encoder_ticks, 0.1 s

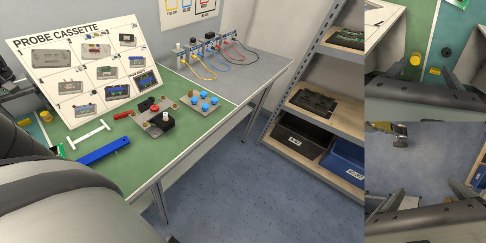R joints -5 122 8 114 -60 79 -79, 351 -370 206, 0 0 -100, 97 24 0, 110. L joints 95 119 -99 76 -91 85 -144, 121 701 56, 0 0 -100, -98 19 0, 90. Torso joints 400. Base. Head 36 46. Camera 105 48 425, 56 41 -72, 59 -80 0
1988,3436,2134,3344,1368,2941,1147,110,3127,3403,924,2915,1010,3016,412,90,400,0,0,2048,2462,2570

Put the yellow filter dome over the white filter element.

1988,3436,2133,3344,1368,2941,1147,110,3129,3400,912,2914,1012,3005,413,90,400,0,0,2048,2461,2570
